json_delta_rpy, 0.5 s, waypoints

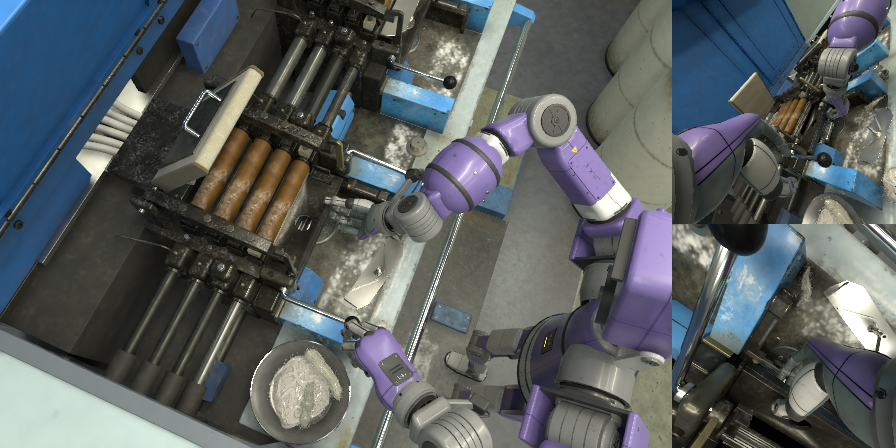R 578 -42 100, 99 1 -14, -14 0 -99, 25, tips 15 27 125, 23 67 126, 7 66 125, -10 40 66. L 407 230 242, 47 1 -88, -69 63 -36, 30, tips 15 -24 124, 23 -70 125, 6 -70 125, -10 -40 66. Base. Camera 385 346 1067, 16 -34 -93, -92 -40 -1

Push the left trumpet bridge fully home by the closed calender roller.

{"right": {"position": {"x": 0.5, "y": -0.2, "z": -0.1}, "grip": 0.03, "thumb": {"thumb_x": 0.0, "thumb_y": 6.0, "thumb_z": 0.0}, "index": {"index_x": 0.1, "index_y": -3.8, "index_z": 0.2}, "middle": {"middle_x": 0.0, "middle_y": -7.6, "middle_z": 0.9}, "ring": {"ring_x": 0.0, "ring_y": 0.1, "ring_z": 0.0}}, "left": {"position": {"x": 0.3, "y": 0.0, "z": -0.3}, "thumb": {"thumb_x": 0.0, "thumb_y": 0.7, "thumb_z": 0.3}, "index": {"index_x": 0.3, "index_y": -0.8, "index_z": 0.1}, "middle": {"middle_x": 0.3, "middle_y": -0.2, "middle_z": 0.0}, "ring": {"ring_x": 0.0, "ring_y": -0.3, "ring_z": -0.5}}}
